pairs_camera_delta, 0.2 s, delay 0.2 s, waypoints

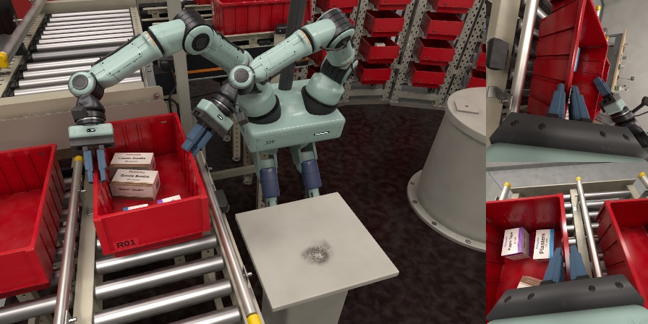R -341 36 820, 18 97 -15, -93 12 -34, 16. L -135 -35 900, -59 81 -8, -59 -50 -63, 13. Camera 787, 0 -80 -60

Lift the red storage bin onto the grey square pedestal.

R: position x=-2 y=-3 z=-5 rotation rx=-1.2 ry=+0.2 rz=+2.2 grip=-16 | L: position x=+1 y=-7 z=-6 rotation rx=-0.6 ry=-0.4 rz=+0.4 grip=-13
